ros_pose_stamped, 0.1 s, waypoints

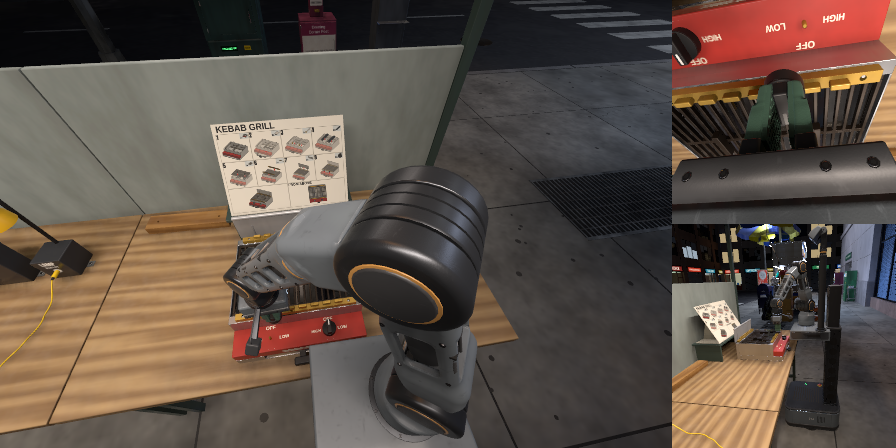R 257 275 213, 0 0 -100, -5 100 0, 11. Base. Head -8 50. Camera 16 156 802, 64 -9 -77, -14 -99 0
pose: {position: {x: 0.2571, y: 0.2750, z: 0.2126}, orientation: {x: -0.024, y: 1.000, z: -0.002, w: 0.002}}
gripper: {position: 0.0110}
base: {forward: 0.0000, left: 0.0000, turn_left: 0.000}
head: {pan: -0.142, tilt: 0.873}

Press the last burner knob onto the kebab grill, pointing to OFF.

pose: {position: {x: 0.2419, y: 0.2954, z: 0.1935}, orientation: {x: -0.052, y: 0.999, z: 0.002, w: 0.002}}
gripper: {position: 0.0000}
base: {forward: -0.0001, left: 0.0000, turn_left: 0.000}
